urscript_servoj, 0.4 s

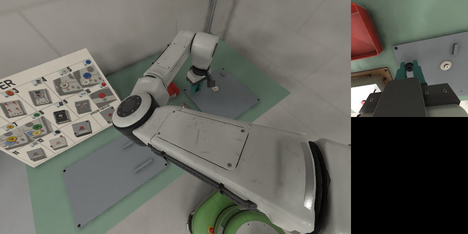R joints -33 66 93 93 -66 -88 -60, 765 -148 36, 0 0 -100, -1 -100 0, 21. Torso joints 509. Base. Head -34 64. Camera 493 160 540, 36 -25 -90, -57 -82 0
servoj([-0.5826, 1.1447, 1.6313, 1.6264, -1.1440, -1.5369, -1.0520])
rq_move(198)
set_torso([0.509])
set_base([0.000, 0.000, 0.0000])
set_head([-0.6019, 1.1190])

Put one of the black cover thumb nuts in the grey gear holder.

servoj([-0.5817, 1.1344, 1.6377, 1.6180, -1.1326, -1.5268, -1.0491])
rq_move(207)
set_base([0.000, 0.000, 0.0001])
